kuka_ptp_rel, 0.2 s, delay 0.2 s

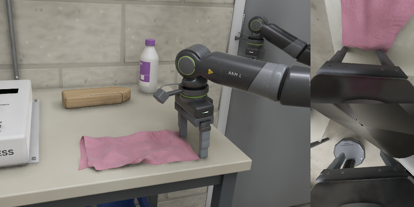R joints -8 -2 122 -3 -114 -3, 325 -234 855, 0 0 -100, 0 -100 0, 110. L joints -7 40 103 45 -96 55, 337 423 834, -6 -8 -99, 75 -66 1, 95. Torso joints 811. Camera 129 1100 1207, 40 -84 -37, -89 -44 6

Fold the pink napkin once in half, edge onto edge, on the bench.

L: PTP_REL {A1 -0.71, A2 -0.23, A3 1.02, A4 -0.19, A5 0.27, A6 4.23}
